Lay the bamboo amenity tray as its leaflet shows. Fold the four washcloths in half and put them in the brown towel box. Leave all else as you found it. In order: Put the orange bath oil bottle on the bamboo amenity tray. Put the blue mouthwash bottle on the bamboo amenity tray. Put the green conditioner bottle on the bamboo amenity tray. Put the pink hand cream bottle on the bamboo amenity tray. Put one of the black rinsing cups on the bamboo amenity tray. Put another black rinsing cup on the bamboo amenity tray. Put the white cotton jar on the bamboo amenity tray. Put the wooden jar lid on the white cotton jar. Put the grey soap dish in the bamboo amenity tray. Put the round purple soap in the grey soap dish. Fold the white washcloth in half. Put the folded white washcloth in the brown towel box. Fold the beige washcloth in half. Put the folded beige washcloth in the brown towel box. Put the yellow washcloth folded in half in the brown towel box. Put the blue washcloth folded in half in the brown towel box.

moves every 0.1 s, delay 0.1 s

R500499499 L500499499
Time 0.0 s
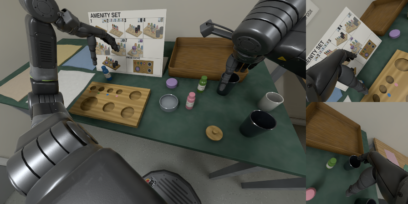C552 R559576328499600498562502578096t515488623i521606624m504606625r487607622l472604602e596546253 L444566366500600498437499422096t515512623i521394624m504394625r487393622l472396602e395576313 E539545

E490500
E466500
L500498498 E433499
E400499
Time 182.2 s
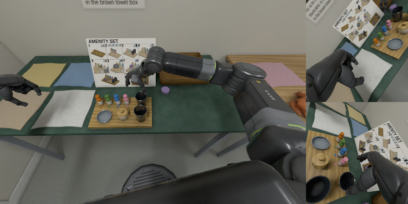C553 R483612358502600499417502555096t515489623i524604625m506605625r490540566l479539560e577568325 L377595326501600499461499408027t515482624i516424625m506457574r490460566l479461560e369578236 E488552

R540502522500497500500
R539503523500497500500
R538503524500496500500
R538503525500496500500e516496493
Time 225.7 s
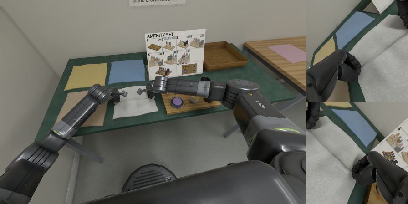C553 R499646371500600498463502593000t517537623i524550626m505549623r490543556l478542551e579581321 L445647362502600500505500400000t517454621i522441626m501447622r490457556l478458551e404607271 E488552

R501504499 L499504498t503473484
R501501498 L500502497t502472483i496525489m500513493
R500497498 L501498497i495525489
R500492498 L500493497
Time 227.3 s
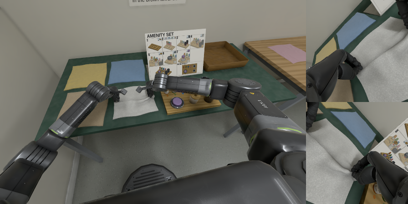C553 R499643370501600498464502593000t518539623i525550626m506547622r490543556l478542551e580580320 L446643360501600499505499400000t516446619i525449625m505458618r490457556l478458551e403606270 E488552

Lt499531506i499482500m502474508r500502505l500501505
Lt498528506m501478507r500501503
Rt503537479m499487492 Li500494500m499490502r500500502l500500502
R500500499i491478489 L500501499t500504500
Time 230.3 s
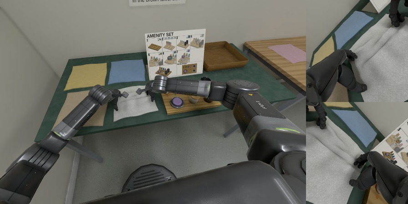C553 R498645370501600498463502593053t515511625i525580626m506578625r490540565l479539557e579582320 L447647360501600499505499400096t515508623i523396623m507397623r490460566l479461560e404607270 E488552

Rt500501500i497511496m500515499 Lt500499500i501503501m499499501
Ri501499501m500508500l500500502 L499500499t500476504i500516504m500513503r500500498l500500498
Ri502493503m500504501 L499501500t501459504i500525505m500523502r500500497l500500497
Ri502492503m500501501l500500501 Lt502448498i499528503m500529500l501500497
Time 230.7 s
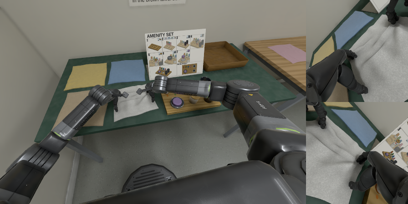C553 R499646370501600498464502593067t515510624i522591623m506592623r490540566l478540559e579582320 L446647360501600499505499400093t515506624i523400625m506396624r490460565l479461559e404607269 E488552

R499500500i501494502m500498502 Lt502460497r500500497l501499497
R499501500i501496501m500497502 Lt502476496i500512499m500510499r500500497
R499502500m500495501 L500503499t501491496i500515497m500510499l500500498
Ri500498500m501495501 L500502497t500502499m500508500r500500497l500500498
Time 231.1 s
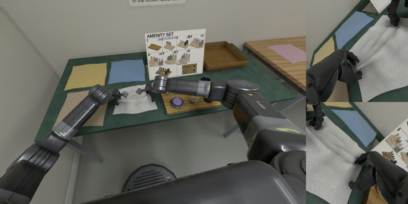C553 R499646371501600498464502593062t515510624i524583626m506590625r490540566l478539559e579582320 L446647360502600500505500400030t516465622i523418626m506422624r490460561l479460555e404607270 E488552

Rm501495501 Lt499505501i500511499l500500498
Rt500502500i500499500m500499501 Lt499506502m500503501r500499497l500499498
Rt501511499i500495499m500495499r500501498l501500499 L500502498t499506502m500501501
Rt501518498i499491499m500491499r500500497l501500497 Ll500499499
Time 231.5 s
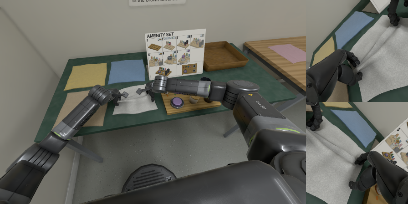C553 R498645371501600499464501593059t515511624i524582626m506589626r490540566l478539559e579582320 L446647360501600500505500400026t516469623i523427625m506428624r490459558l479460553e404607269 E488552

Rt500498500i500502500m500495500r500500501l501500500 Lt499504501r499499501l500500501
Rm500497501r500500501 Lr499500502l500500502
Ri500508500r500500502l500500502 L500502497t500504501r500500503l500501503
R501501498t500493500i500506500 Lt500504501r500500503
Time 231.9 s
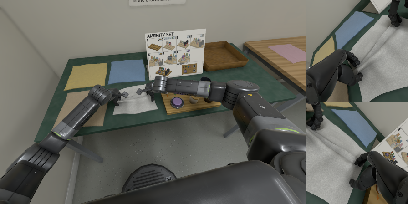C553 R499646370501600498464502593053t515514624i524581625m506583625r490540566l479539559e579582320 L446647360502600500505500400027t515470623i523427625m506429624r490459559l478460554e404607269 E488552

Rt500497500 Lr500500503l501501502
R500501499t500499500 Lt500504501l501500502
R500501499 Lr500501502
Lm500500501l500500502
hold
Lr500500501
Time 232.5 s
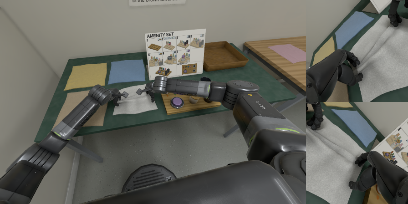C553 R499646370501600499464502593058t515510624i524584625m506583626r490540566l479539559e579582320 L446647360501600500505500400029t515472624i523427625m506429625r490460564l479461558e404607269 E488552

hold
Li500503500
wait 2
R500497498m500500499 L500498498
R500492498 L500493497
R500486497 L500487497
R501483495i500499500 L501483495
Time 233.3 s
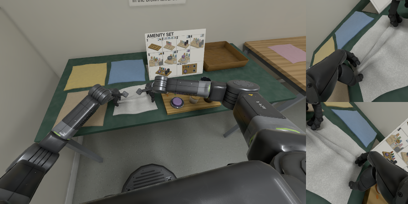C553 R499645370501600498464502593059t515510624i524585625m506583625r490540566l479539559e580582320 L446646360501600499505499400030t515474624i523429626m506429626r490460564l479461558e404607269 E488552

R503485489i500498500m500500501 L504485490
R504490484 L506490484t500507500i501495500m500497500r500500502l500500501
R503494480 L506494480t500512500i501490500m500491500
R502497479 L505496480499500500500t500517500i500485500m500486500
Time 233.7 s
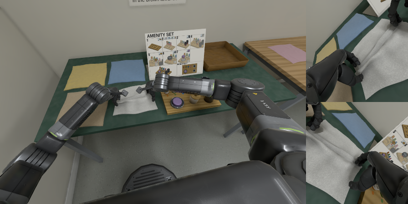C553 R500640366501600498464502593059t515510624i524584625m506583625r490540566l479539559e582580319 L448641356501600499505499400032t515476624i523429625m506428626r490460565l479461558e403607269 E488552

R502498481 L503497482t500518500i500483500m500483500
R502498484499500500500 L503498485t500517500i500483500m500483500
R501499486 L504498487i500489500
R501500489 L504498490
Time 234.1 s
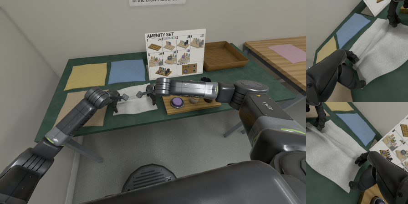C553 R500639359501600498464502593058t515510624i524584625m506583626r490540566l479539559e585581318 L449640349501600498505498400072t515496625i524409626m506410626r490460566l478461559e401608265 E488552

R501500493e501499500 L502499493
Re500497501
hold
hold
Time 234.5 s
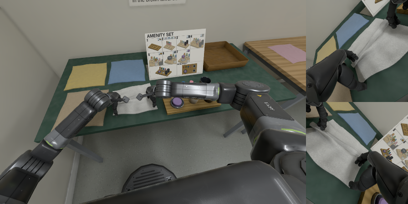C553 R501639356501600497464503593058t515510624i524584625m506583626r490540566l479539559e586580318 L450640346501600498505498400083t515502624i524404626m506404626r490460566l478461559e401609264 E488552

hold
Lm500501500
Lt500502500i498497500m499516497
Lt500506499i495493499m498540481
Lt500509499i493492499m499547463
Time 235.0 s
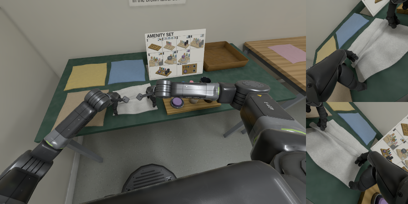C553 R501639356501600497464503593058t515510624i524584625m506583626r490540566l479539559e586580318 L450640346501600498505498400082t515503624i523403626m506407625r490460566l478461559e401609264 E488552

R500499499 Li494494498m501533457
Lt500505499i496497499m501515471
hold
Lm500502493
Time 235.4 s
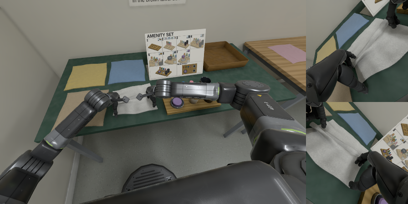C553 R500639356501600497464503593058t515510624i524584625m506583626r490540566l479539559e586580318 L450640346501600498505498400072t515511623i516395624m506455581r490460566l478461559e401609264 E488552

hold
Rt500499500i500501500
Rt500495501i498506501m499489496
Rt500487501i495514501m499470480
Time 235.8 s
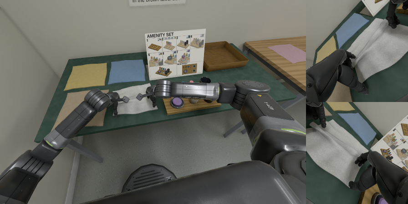C553 R500639356501600497464503593058t515510624i524584625m506583626r490540566l479539559e586580318 L450640346501600498505498400072t515512623i515394624m506457575r490460566l478461559e401609264 E488552

Rt500481499i494516499m499464462
Rt500483498i494515497m500473458
Ri497509498m501489472
Ri497505499m501497486
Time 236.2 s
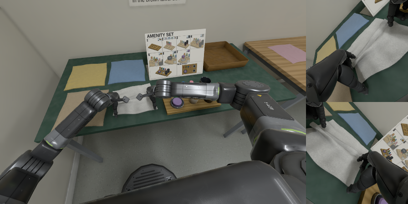C553 R500639356501600497464503593066t515492624i518601625m505546590r490540566l479539559e586580318 L450640346501600498505498400072t515512623i515394624m506457575r490460566l478461559e401609264 E488552

Rm501499494
Ri499500500m500500496
R500500499t500505501i500496501 Lt500495501i500505501
R501501498501500500500t500511502i500489502 L498500497t500489502i500511502
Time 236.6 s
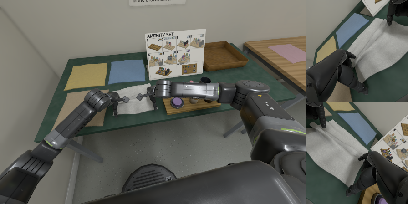C553 R500639356501600497464503593072t515488623i515606624m506543575r490540566l479539559e586580318 L450640346501600498505498400072t515512623i515394624m506457575r490460566l478461559e401609264 E488552

R501502498t500512501i500484501 L497500496t500487501i500512501
Rt500513500i500486500 Lt500487500i500513500
Rt500510500i500488500 Lt500489500i500511500
Rt500511500i500488500 Lt500488500i500512500
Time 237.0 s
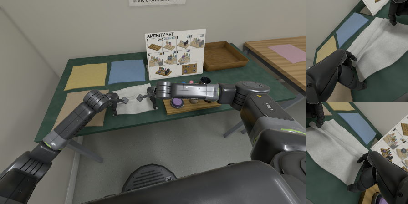C553 R501640356501600498464502593051t515501625i515590625m506544574r490540566l479539559e586581318 L449640346501600498505498400051t515499625i515408625m506457575r490460566l478461559e400609263 E488552

R501500499t500513500i500487500 L500500499t500486500i500513500
R501502498t500511500i500488500 L500501498t500488500i500512500
R501505498t500510500i500488500 L499503497t500490500i500512500
R500506498t500509500i500489500 L499504497t500491500i500512500
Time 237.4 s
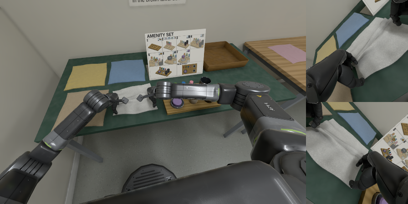C553 R501641356501600498464502593029t515515625i515575625m506544574r490540566l479539559e586581317 L449641345501600498505498400029t515484624i515424625m506457575r490460566l478461559e400609263 E488552

R500506498t500509500i500489500 L499506498t500491500i500512500
R500504499t500510500i500495500 L500506498t500490500i500505500
R500504499t500510500i500495500 L500506498t500491500i500505500
R500503499t501509497i502490497m500500499r500500499l500500499 L500505499501500501500t500491498i501511497m500500499r500500499
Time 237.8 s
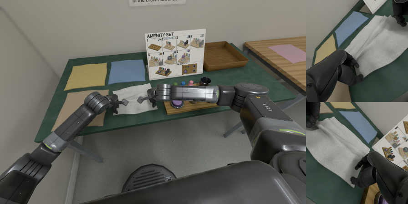C553 R501643355501600498464502593013t515525625i515563626m506544574r490540566l479539559e586583317 L449643345501600498505498400012t515473625i516436626m506457574r490460566l478461559e400609262 E488552

R500502499t500501500i500498500m501500500r499500500l500499500 L500504499t500499500i500503500m500499500r500500499
R500501499t500503499i500497499m501500500r500500499 Lt500496499i500505499
Rt501515495i502488495m500500498r500500498l500500499 Lt501485495i502512495m500500498r500500498l501500498
Rt500500501i500502501m499500500r501500500l500500501 Lt500498500i500501500m501500500r500500501l501500500
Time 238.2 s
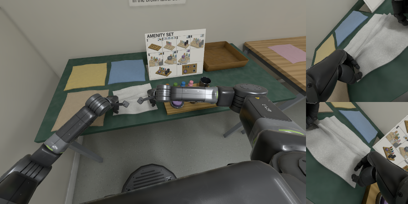C553 R501645356501600498464502593004t515532624i516558625m507544574r490540566l479539559e586583317 L449645345500600499505499400003t515467624i516442625m506456574r490460565l478461559e400610261 E488552

Rt500502500i500499500l501500500 Lt500504501i499494501r500500501
Rt499494503i498509503r500500501 Li499491503m500500501
Ri499505501m500500501 L500499499l500500501
R500500499t500497501 L500500499
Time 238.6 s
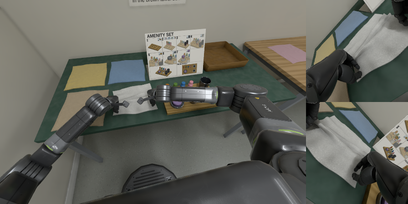C553 R501645356501600498464502593000t515535624i516557625m506544574r491540566l479539559e586583317 L449645345501600499505499400003t515466624i516440625m506456574r490460566l479461559e400610261 E488552

R501501499 L500501499
R501501499 L500501499
R500501499 L500501499
R500501499 L500501499
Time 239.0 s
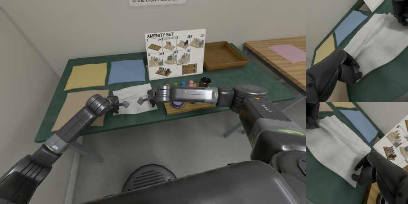C553 R501645355501600498464502593004t515533625i516560625m506544575r490540566l479539559e586584317 L449646345501600499505499400004t515467624i516439626m506456574r490460566l479461560e400610261 E488552

R500501499 L500501499
R500501499 L500501499
hold
hold
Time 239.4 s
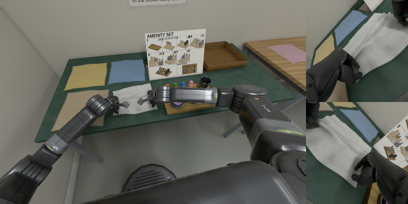C553 R501646355501600498464502593004t515533625i516560625m506544575r490540566l479539559e586584316 L449647345501600499505499400004t515467624i516439626m506456574r490460566l479461560e400611260 E488552

hold
R501500498 L501500498i499500500
R501500496 L501500496
R502500492 L502501492
R502500489t500499500 L502501489
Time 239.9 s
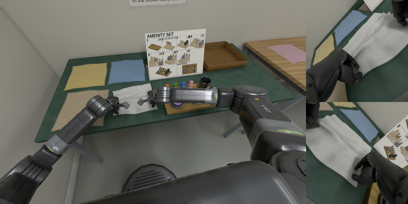C553 R501646355501600498464502593003t515534624i516561625m506544575r490540566l479539559e586584316 L449647344501600499505499400004t515467624i515439626m506456574r490460566l479461560e400611260 E488552

R503501487t500498500 L503501487
R503501486 L503501486i500503499
R503500485t500496500 L503501485t499501501
R503501485 L503501484
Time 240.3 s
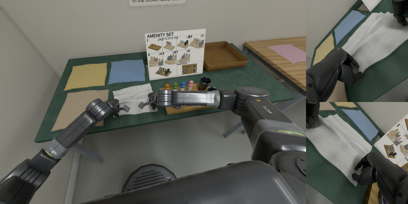C553 R502646350501600498464502593002t515535624i515562626m506544575r490540566l479539559e588585315 L450647340501600499505499400004t515466624i515438626m506456574r490460566l479461560e399612257 E488552

R503501485i500498500 L503501484i500503499
R503501485 L503501484
R503501484t500505499i501491497m500500498r500501499 L503501484i500503499
R503501484t501512497i503484495m500500497r500500497l500500498 L503501484t500503501
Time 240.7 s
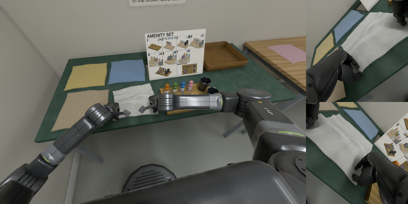C553 R503646344501600499464502593004t515534623i515562626m506544574r490540566l479539559e590586313 L451647334501600499505499400002t514465624i515439625m506456574r490460566l479461560e398613253 E488552

R503501484t501514496i503482494 L503501485i500503499
R503500486i502488496m500500497r500500497l501500497 L503501486t501504501
R503501487t501507498i501490497m500500497r500500497 L503501487
R502501488t501504499i501493498m500500497l501501497 L503501487t501505500
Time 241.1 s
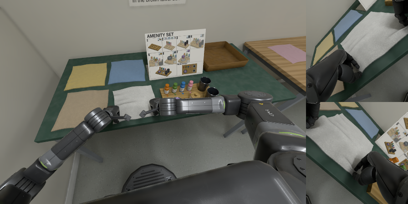C553 R504647340501600498464502593000t515539622i516557624m506544571r490540562l479539557e591587312 L452647329501600499505499400002t515465624i516440625m506456574r490460566l479461560e398613251 E488552

R502501489t501502500i501495499m500500497r500500497 L502501488
R502501490t500501500i501496499m500500497l500500498 L502501490t501505501
R502501492t500500501i501497499m500500497r499501498l499501499 L501501492i500501500
Rt500499500i500497499m500500499r499502500 Lt500502501
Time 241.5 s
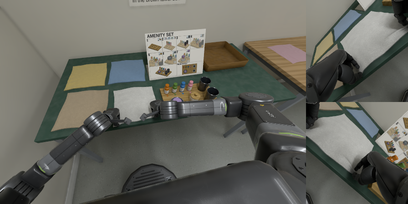C553 R505647336501600499464502593000t516538623i516558625m506544567r491540559l479539554e592588311 L453647326501600499505499400004t515467624i516440625m506456574r490460566l479461560e397614249 E488552

Rt500499500i500498499m500500501r499501501l500501501 Lt500495499i501506499m500500499r500500499l500500499
Rt500499500m500500503r500500503l501500502 Lt501490497i502510497m500500497r500500497l500500497
Ri500498500m500499503l501499503 Lt500493498i501508498
Rt500499501m500499503r500500503 Lt500496499i500504499m500500497r500500497
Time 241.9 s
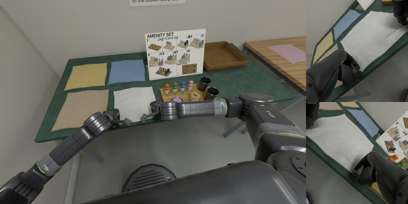C553 R505647336501600498464502593000t515537623i516559625m506544568r490541561l479540555e592588311 L453647325501600499505499400000t516462623i516444624m506456572r490460564l479461558e397614248 E488552

Rl500499502 Lt500501500i500499500m500500497r500500497l501500498
Rt500499500m500500502
R501499499t500496500i500501499m500500502r500500501l500500501 L500498500t500505501i500495501m500501500r500500499l500500499
R501496499t500492500i500506499m500500502r500500502l500500502 L500495500t500511502i499490502m500500502r500500502l500500502
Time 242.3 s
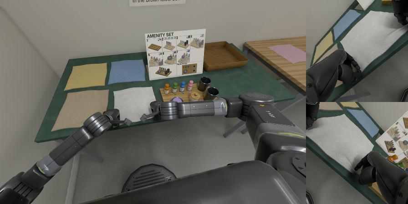C553 R505646336501600498464502593000t515536624i516559626m506543571r490541563l479539557e592588311 L453647325501600499505499400000t516461622i517445624m506456569r490460561l479461556e397614248 E488552

R501492500t500490501i500509500m500500502 L500490500t499514502i498487502r500500504
R500487502t500492500i499509500m500500502r500500502 L500487501i498489501m500500502r500499503
R499485506i499505500 L498485505i499494500m500500502r500500502l500500502
R498486511 L497486511m500500502r500500502
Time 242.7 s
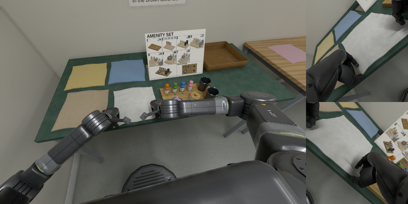C553 R505643336501600498464502593015t515526624i515569625m506543574r490541565l478539559e593587311 L453644325500600499505499400014t515474624i515432626m506456572r490460565l479461558e397613250 E488552

R498489518 L496489518m500500502
R497490523 L495491523499500499500l500500501
R497493526500500499500 L495494525
R497494527e493491508 L494495525
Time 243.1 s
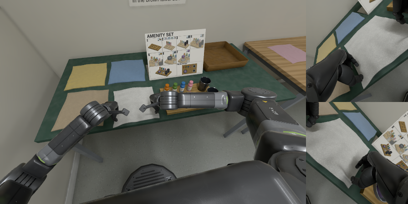C553 R505639344501600498464502593016t515525624i515569625m506543574r490541566l478539559e592584313 L451640333501600498505498400016t515475625i515431626m506456574r490460566l479461559e398612255 E488552

R497496525 L494496523
R498497523 L495497522
R497499520 L495499521
R497500518 L495501520
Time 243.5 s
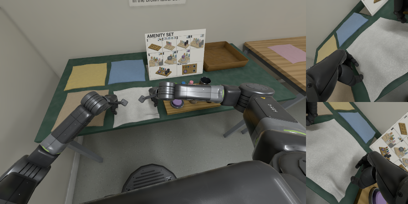C553 R504638354502600498464503593016t515525624i515569625m506543574r490541566l478539559e589582316 L449639342501600498505497400016t515475625i515431626m506456574r490460566l478461560e399610261 E488552

R497502515 L497502518
R497504513 L498504515
R497504511 L499505513
R497504510 L499505510
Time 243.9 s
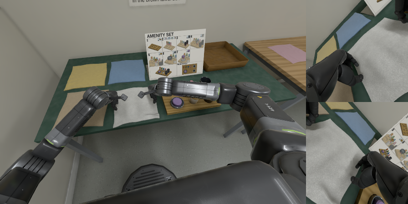C553 R502640360502600498464503593016t515525624i515569625m506543574r490541566l478539559e586582317 L448640350501600498505498400016t515475625i515431626m506456574r490460566l478461560e402609264 E488552

R498504508 L500504508
R498504506 L499503506
R499502503 L499502503
hold
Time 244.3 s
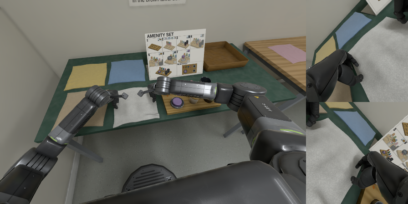C553 R501641364502600498464503593016t515525624i515569625m506543574r490541566l478539559e584583318 L448642353501600498505498400016t515475625i515431626m506456574r490460566l478461560e403609266 E488552

R500499499
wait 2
R500501498 L500500499
R501503496 L500502499
R501505495 L500503499501500500500
